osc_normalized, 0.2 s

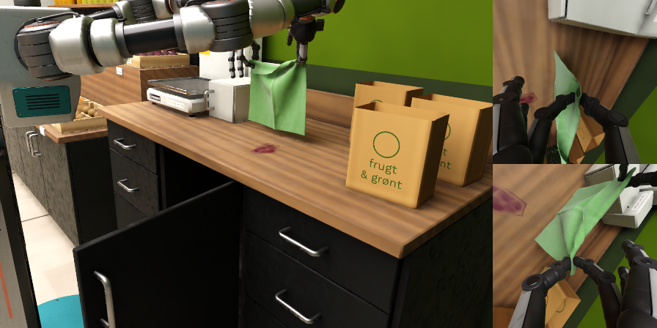R 772 -191 1160, 32 50 -81, 33 74 59, 0, tips 0 -13 146, 23 77 145, 0 4 148, -23 78 145. L 729 27 1123, 43 -8 -90, 88 24 41, 0, tips 0 13 146, 23 -82 143, 0 -3 148, -23 -82 143. Base. Camera 6 -1209 1264, 47 82 -34, 87 -49 2

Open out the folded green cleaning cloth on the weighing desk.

[-0.076, -0.027, -0.113, 0.011, -0.009, -0.014, 1.00, 0.000, 0.000, 0.000, 0.000, 0.000, 0.000, 0.000, 0.000, 0.000, 0.000, 0.000, 0.000, -0.064, 0.001, -0.101, 0.012, 0.061, -0.014, 1.00, 0.000, 0.000, 0.000, 0.000, 0.000, 0.000, 0.000, 0.000, 0.000, 0.000, 0.000, 0.000, 0.000, 0.000, 0.000]
